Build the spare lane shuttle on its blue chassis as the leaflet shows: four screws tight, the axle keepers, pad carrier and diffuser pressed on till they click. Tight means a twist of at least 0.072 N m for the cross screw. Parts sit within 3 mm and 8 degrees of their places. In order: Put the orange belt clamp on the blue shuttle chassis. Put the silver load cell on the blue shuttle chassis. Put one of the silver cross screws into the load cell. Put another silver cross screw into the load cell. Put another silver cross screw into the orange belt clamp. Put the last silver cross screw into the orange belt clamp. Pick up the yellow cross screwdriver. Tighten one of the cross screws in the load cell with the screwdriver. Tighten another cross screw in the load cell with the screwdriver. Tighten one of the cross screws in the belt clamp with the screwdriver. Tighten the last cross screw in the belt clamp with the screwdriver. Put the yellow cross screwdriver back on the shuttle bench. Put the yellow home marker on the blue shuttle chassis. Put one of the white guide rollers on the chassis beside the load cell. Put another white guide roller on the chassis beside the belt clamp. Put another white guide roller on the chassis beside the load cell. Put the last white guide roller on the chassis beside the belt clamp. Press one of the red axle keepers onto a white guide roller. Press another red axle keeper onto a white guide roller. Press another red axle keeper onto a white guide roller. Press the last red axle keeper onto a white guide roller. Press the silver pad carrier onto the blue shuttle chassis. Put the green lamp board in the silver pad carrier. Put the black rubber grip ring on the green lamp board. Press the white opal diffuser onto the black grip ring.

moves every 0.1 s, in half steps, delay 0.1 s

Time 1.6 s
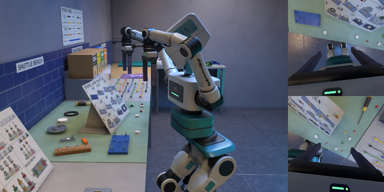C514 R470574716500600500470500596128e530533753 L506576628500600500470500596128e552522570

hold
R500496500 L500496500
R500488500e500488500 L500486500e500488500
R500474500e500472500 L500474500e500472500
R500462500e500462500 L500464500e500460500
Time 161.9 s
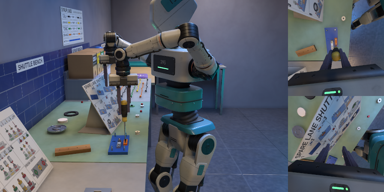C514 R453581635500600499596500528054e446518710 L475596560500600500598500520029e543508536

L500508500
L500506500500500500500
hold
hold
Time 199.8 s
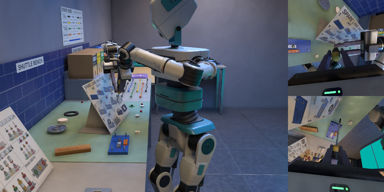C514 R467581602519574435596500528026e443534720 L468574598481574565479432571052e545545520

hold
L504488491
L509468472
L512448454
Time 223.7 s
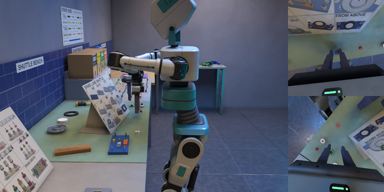C514 R481625721500600500415500447044e523553781 L487629669500600501507499600025e463541602

R564526531500510500500 L491486410500468500500
R555522527501508498500 L491498403498466499500e508484408
R540516520501506498500 L491500403498464499500
R522510511 L491502403498464499500
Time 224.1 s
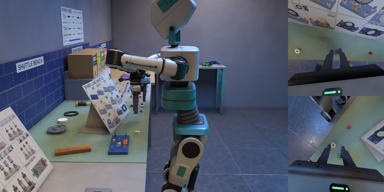C514 R494630727500600500412500453044e538554786 L485626649500600501481499598025e464537582

L491502403497466500500
L491500403497466500500
L490500404498466499500
L491500403498466499500e560502402
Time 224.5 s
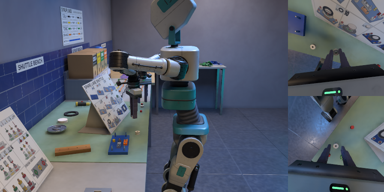C514 R495631728500600500412500453044e541554787 L483626628500600501456499590025e470536559

L491502403497464500500e567504405
L493500404497464500500e578512404
L491500403498466499500e590518408
L491500403498466499500
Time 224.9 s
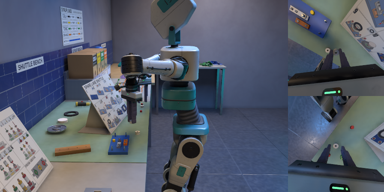C514 R495631728500600500412500453044e541554787 L481626607500600501434499575025e486538537

L490500404497466500500
L490502404497466500500
L490500402497464500500
L490500402498464499500
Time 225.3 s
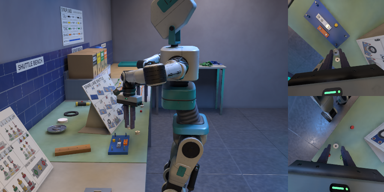C514 R495631728500600500412500453044e541554787 L479626586500600501417499555025e509545520

L490500402498466499500
L490500402497466500500
L490500404497466500500e575536494
L490500404497466500500
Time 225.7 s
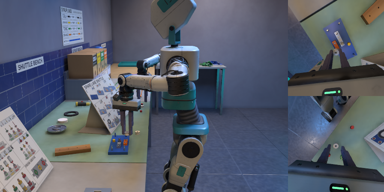C514 R495631728500600500412500453044e541554787 L478626564500600501405500531025e531553514

L490502407497466500500
L494508422498474499500
L494510445498482499500
R500500500 L495506471
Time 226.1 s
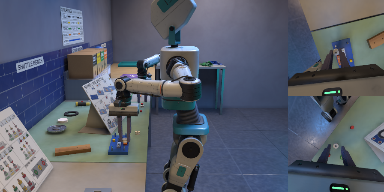C514 R495631728500600500412500453044e541554787 L476627546501600501400501510025e543559514

L497502490
L500500500499500502500
hold
L500500500
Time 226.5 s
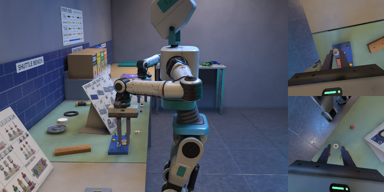C514 R495631728500600500412500453044e541554787 L476628544500600500400500507025e544559514

R500502500
R499514502 L498506499
R500526503498502499500 L498512499
R502526501 L500514500
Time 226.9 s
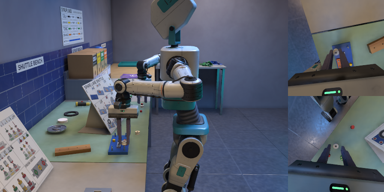C514 R495633728500600500412500453044e541554787 L475629544500600500400500507025e544559514

R499522502 L501512498
R500520500 L500514500
R500520500500500503460 L500516500
R500514500500500500460 L500516500e500504500
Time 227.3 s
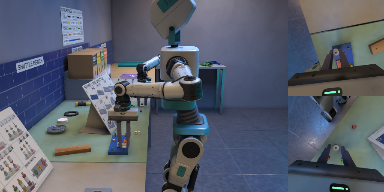C514 R495638728500600500411500454044e540556787 L475632544500600500400500507025e544558514

R500508500500500500460 L500516500e500504500
R500504500 L500516500e497500500
R500502500500500500466 L502514501e497500500
L500508500e500502500
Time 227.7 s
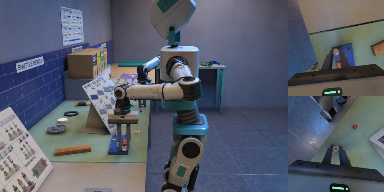C514 R495639728500600500411500454025e540557787 L475636544500600500400500507025e544559514

R500500500 L500504500
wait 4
L500504500500500500510
hold
hold
hold
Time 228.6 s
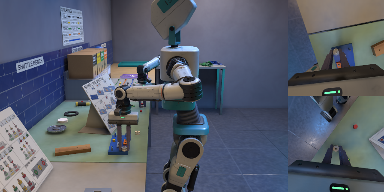C514 R495639728500600500411500454024e540557787 L475636544500600500400500507025e544559514

hold
L500500500
R500490500 L502486501
R500470500 L500464500
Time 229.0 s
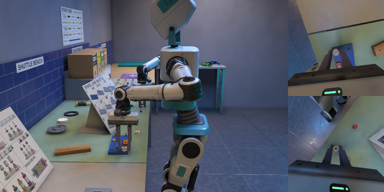C514 R495639728500600500411500454024e540557787 L475636544500600500400500507035e544559514

R496448492e494480501 L500452500
R491432478500498500500 L500454500
R480436457500496500500 L500458500
R471456435500496500500 L498460499
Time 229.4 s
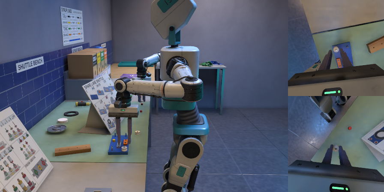C514 R494627725499600499412499453024e539553787 L476626544500600500400500507035e545559514

R465472420501496498500 L500470500
R465482418500496500500 L500486500
R469488426498496499500e416494456
R474492442497496500500e438492460 Le496508502
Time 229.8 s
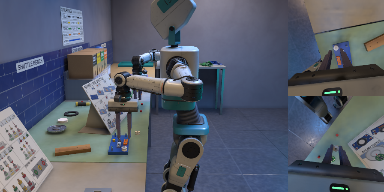C514 R487621708500600500413500450024e518553779 L475621544500600500400500507035e545559514

R484494462
R495498484
R500500497
hold
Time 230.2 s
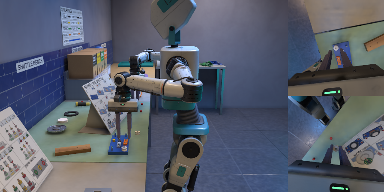C514 R484620702500600499414500449024e508552773 L475621544500600500400500507035e545560514

hold
B500500503
B500500512
B500500525
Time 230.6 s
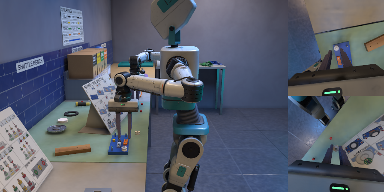C514 R483620701500600499414500449024e508552773 L476621543500600500400500507035e545560514

R500500497 B500500539
B500500550
L501500498 B500500559
B500500566
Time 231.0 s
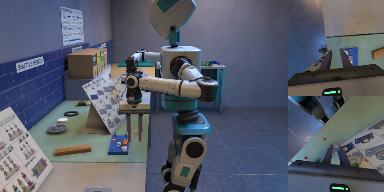C514 R477620691500600499421500438024e495552766 L490621533500600500400500494035e560560513

R498500499502498501500 L503500500 B500500571
B500500574
R500500500500500500500 B500500575
B500500572
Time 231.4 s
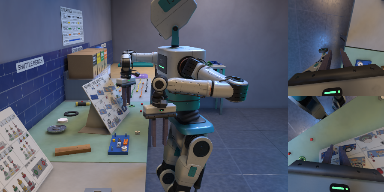C514 R470620672500600500438500422024e471552749 L518621521500600500404500472035e589560517

B500500567
B500500560
B500500551
L498500499 B500500540
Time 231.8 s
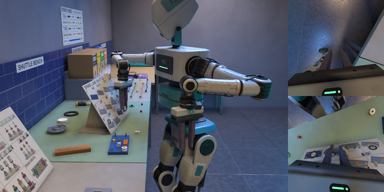C514 R467620653500600500454500411024e453552729 L544621515500600500411500454035e616560526

L497500500 B500500528
R499500502 B500500515
R500500503 L497500500
hold
